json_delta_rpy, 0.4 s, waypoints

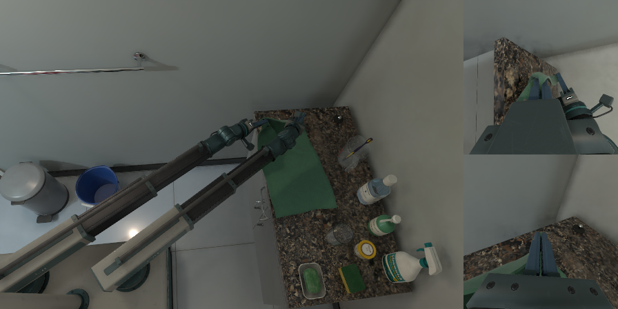R 642 -944 951, 72 -57 -39, -59 -80 6, 3. L 615 -757 955, 46 -80 -38, 4 -41 91, 3. Camera -75 -443 2075, 43 -12 -90, -11 -99 7

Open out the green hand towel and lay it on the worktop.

{"right": {"position": {"x": 0.0, "y": 0.0, "z": -38.0}, "rotation": {"roll": -0.2, "pitch": 0.3, "yaw": 0.1}, "grip": 0.01}, "left": {"position": {"x": 0.0, "y": 0.0, "z": -36.0}, "rotation": {"roll": -0.1, "pitch": 0.3, "yaw": -0.4}, "grip": 0.00}}
